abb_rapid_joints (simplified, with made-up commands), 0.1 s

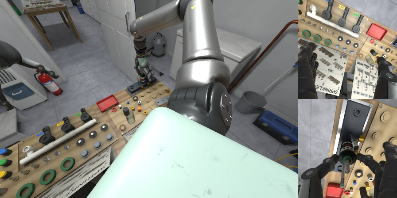R joints -41 120 12 87 -59 24 -72, 479 -574 106, 0 0 -100, -100 0 0, 36, tips 0 -27 145, 23 80 144, 0 26 146, -23 81 144. L joints 133 -14 -121 57 -83 57 -118, 557 -68 363, 0 0 -100, 0 -100 0, 126, tips 0 76 145, 23 -74 147, 0 -74 147, -23 -74 147. Torso joints 729. Camera 96 -67 621, 33 -52 -79, -84 -54 0
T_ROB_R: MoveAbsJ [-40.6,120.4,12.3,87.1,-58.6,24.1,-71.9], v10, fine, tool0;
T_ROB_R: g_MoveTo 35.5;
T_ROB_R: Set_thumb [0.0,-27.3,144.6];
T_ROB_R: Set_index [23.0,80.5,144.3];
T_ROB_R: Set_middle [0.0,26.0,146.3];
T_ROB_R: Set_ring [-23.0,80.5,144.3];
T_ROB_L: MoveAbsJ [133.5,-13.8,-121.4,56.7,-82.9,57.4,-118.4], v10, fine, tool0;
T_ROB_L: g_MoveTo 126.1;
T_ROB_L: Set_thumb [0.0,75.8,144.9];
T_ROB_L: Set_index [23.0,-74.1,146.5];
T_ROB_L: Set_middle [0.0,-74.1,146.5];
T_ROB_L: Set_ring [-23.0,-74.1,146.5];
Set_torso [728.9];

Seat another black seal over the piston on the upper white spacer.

T_ROB_R: MoveAbsJ [-41.4,120.4,12.5,86.9,-58.0,23.9,-71.7], v40, fine, tool0;
T_ROB_R: g_MoveTo 21.0;
T_ROB_R: Set_thumb [0.0,-21.7,143.2];
T_ROB_R: Set_index [23.0,80.1,144.4];
T_ROB_R: Set_middle [0.0,17.4,144.4];
T_ROB_R: Set_ring [-23.0,80.2,144.4];
